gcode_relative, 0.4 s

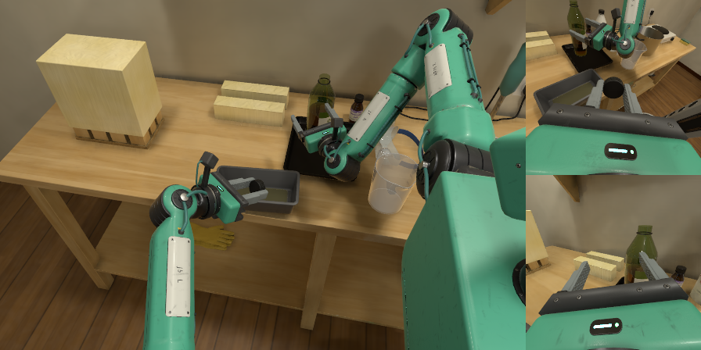R 349 -648 206, 49 -87 4, -86 -47 17, 94. L 439 -302 253, -59 -70 -41, -77 64 0, 36. Camera 313 221 893, 14 -66 -74, -98 -20 -1

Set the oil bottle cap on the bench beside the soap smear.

T1 G91 G1 X36.8 Y24.8 Z9.3 A-5.9 B5.5 C10.2 S80.0
T2 G91 G1 X0.0 Y0.0 Z0.0 A0.0 B0.0 C0.0 S26.5
